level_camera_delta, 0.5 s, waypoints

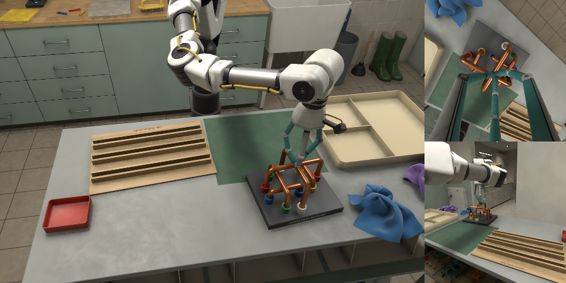R 246 659 617, 0 100 -1, -96 0 -27, 0, tips 0 -5 200, 7 3 200, -6 3 199. Base. Camera 814, 1 69 73, 100 -1 0

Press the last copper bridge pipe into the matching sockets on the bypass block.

R500475500499500500500t500505497i494497497m507497498
